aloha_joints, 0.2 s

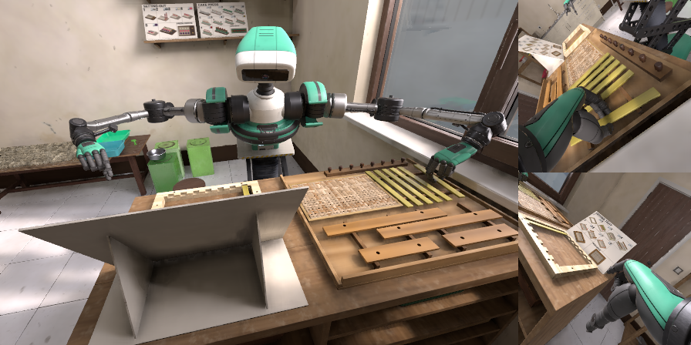R joints 114 115 -91 86 151 -71 -77, 413 -556 112, 38 30 -88, 69 54 48, 72, tips 15 -12 123, 15 105 124, 6 44 74, -10 40 66, -21 39 60. L joints 94 76 -68 52 117 -108 -109, 465 561 30, 0 0 -100, 0 100 0, 15, tips 15 -32 124, 23 -61 125, 6 -62 125, -10 -40 63, -21 -39 57. Torso joints 105. Base. Camera 1113 -103 476, -87 5 -49, 8 100 -4
[1.642, 1.332, -1.190, 0.906, 2.050, -1.886, -1.895, 0.15, 0.015, -0.032, 0.124, 0.023, -0.061, 0.125, 0.006, -0.062, 0.125, -0.010, -0.040, 0.063, -0.021, -0.039, 0.057, 1.983, 2.014, -1.583, 1.509, 2.631, -1.233, -1.344, 0.75, 0.015, -0.012, 0.123, 0.015, 0.105, 0.124, 0.006, 0.044, 0.074, -0.010, 0.040, 0.066, -0.021, 0.039, 0.060, 0.105, 0.000, 0.000, 0.000]

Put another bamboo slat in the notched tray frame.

[1.667, 1.329, -1.176, 0.904, 2.036, -1.913, -1.876, 0.00, 0.016, -0.050, 0.118, 0.022, -0.051, 0.122, 0.006, -0.053, 0.121, -0.010, -0.040, 0.061, -0.020, -0.039, 0.055, 1.983, 2.014, -1.583, 1.508, 2.631, -1.234, -1.344, 0.75, 0.015, -0.012, 0.123, 0.015, 0.106, 0.124, 0.006, 0.044, 0.074, -0.010, 0.040, 0.066, -0.021, 0.039, 0.060, 0.105, 0.000, 0.000, 0.000]
